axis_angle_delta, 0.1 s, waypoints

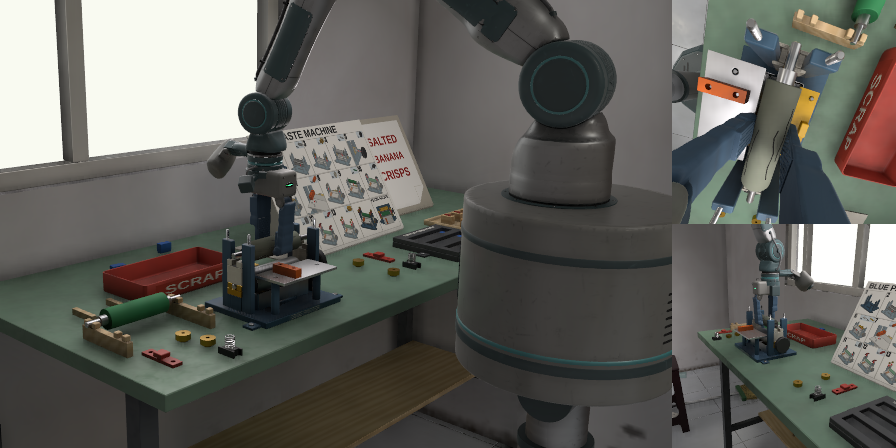R 553 85 109, 0 0 -100, 100 -6 0, 34. Camera -431 1232 533, 57 -79 -24, -81 -59 2

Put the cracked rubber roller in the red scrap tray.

position: 0.0 0.0 6.0; rotation: -0.68 0.73 0.05 0.5; gripper: 2.4
